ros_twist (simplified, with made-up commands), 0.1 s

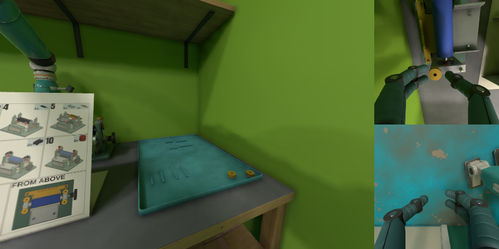R -83 -337 347, 0 0 -100, 34 94 0, 33, tips 0 -26 146, 12 24 147, -12 24 147. L 131 824 977, 0 0 -100, -49 -87 0, 33, tips 0 25 145, 12 -25 147, -12 -25 147. Base. Head 46 11. Camera 170 67 1046, 68 70 -19, 72 -70 0

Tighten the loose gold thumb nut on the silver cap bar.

right_twist: {linear: {x: 0.000, y: 0.000, z: 0.000}, angular: {x: 0.00, y: 0.00, z: 0.00}}
right_gripper: {position: 0.033}
right_thumb: {thumb_x: 0.000, thumb_y: 0.000, thumb_z: 0.000}
right_index: {index_x: 0.000, index_y: 0.000, index_z: 0.000}
right_middle: {middle_x: 0.000, middle_y: 0.000, middle_z: 0.000}
left_twist: {linear: {x: 0.003, y: 0.004, z: -0.004}, angular: {x: 0.00, y: 0.00, z: 0.00}}
left_gripper: {position: 0.022}
left_thumb: {thumb_x: 0.000, thumb_y: -0.056, thumb_z: 0.000}
left_index: {index_x: 0.000, index_y: 0.059, index_z: 0.000}
left_middle: {middle_x: 0.000, middle_y: 0.059, middle_z: 0.000}
cmd_vel: {linear: {x: 0.000, y: 0.000}, angular: {z: 0.00}}
head: {pan: 0.00, tilt: 0.00}
